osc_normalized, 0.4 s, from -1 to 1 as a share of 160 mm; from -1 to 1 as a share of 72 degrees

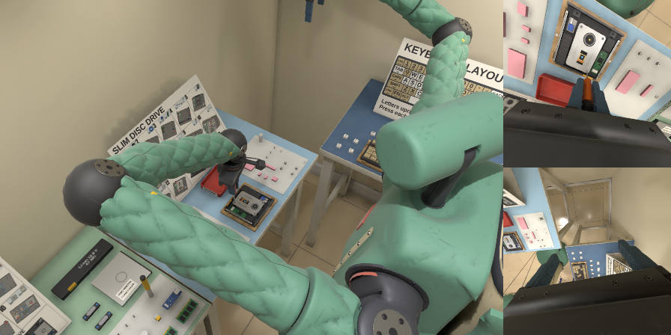R 543 -718 1225, 0 0 -100, 0 -100 0, 110. L 562 -145 902, 0 0 -100, -9 100 0, 15. Camera 174 535 1978, 27 -57 -78, -90 -44 0

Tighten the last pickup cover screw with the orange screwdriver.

[-0.002, 0.001, 0.001, 0.000, 0.000, 0.000, -1.00, 0.002, -0.004, -0.015, 0.003, 0.000, -0.171, 0.84]
